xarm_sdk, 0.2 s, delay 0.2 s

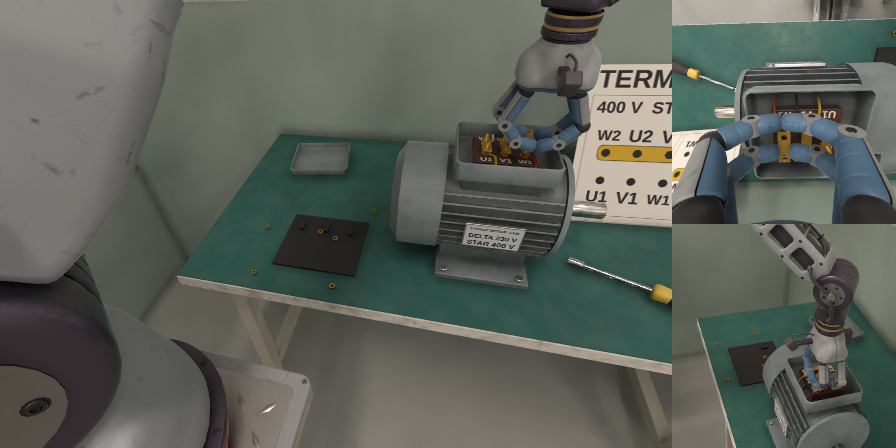R 749 -357 239, 0 0 -100, 0 100 0, 0, tips 18 -8 130, 18 5 130, -18 12 130, -18 -12 130. Base. Camera 225 -214 535, 70 23 -68, 25 -96 -7
arm.set_servo_cartesian([749.4, -357.2, 239.3, -179.8, -0.2, -179.7])
arm.set_gripper_position(0)
arm.move_thumb(18.4, -7.9, 129.9)
arm.move_index(18.4, 4.5, 130.0)
arm.move_middle(-18.4, 12.3, 130.2)
arm.move_ring(-18.4, -12.4, 130.2)
base.move(0.0, 0.0, 0.0)

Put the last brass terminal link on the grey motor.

arm.set_servo_cartesian([750.7, -357.2, 237.9, -179.8, -0.2, -179.7])
arm.set_gripper_position(2)
arm.move_thumb(18.4, -6.1, 128.6)
arm.move_index(18.4, 1.8, 128.6)
arm.move_middle(-18.4, 8.4, 128.2)
arm.move_ring(-18.4, -8.5, 128.2)
base.move(-0.2, 0.0, 0.0)
